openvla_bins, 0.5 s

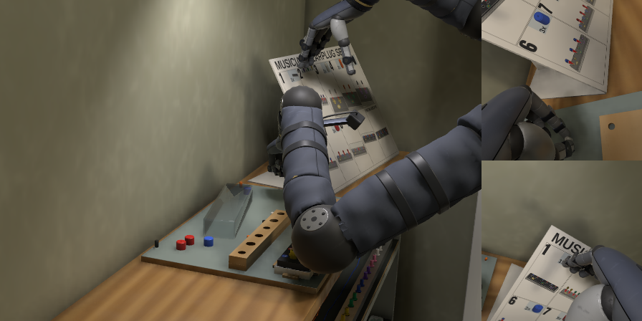R 169 -188 1407, -3 96 27, -74 -20 65, 96, tips 15 -12 123, 21 106 124, 4 106 125, -13 107 122, -28 104 102. L 105 60 1376, -3 95 31, 6 31 -95, 0, tips 15 -38 124, 16 -55 126, 6 -43 71, -10 -41 63, -21 -39 57. Camera 446, 3 -96 -27

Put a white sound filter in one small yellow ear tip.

128 128 128 128 128 128 255 128 128 128 128 128 128 128 128 128 128 128 128 128 128 128 129 115 124 128 128 128 0 128 128 128 128 128 128 128 128 125 127 127 125 128 127 126
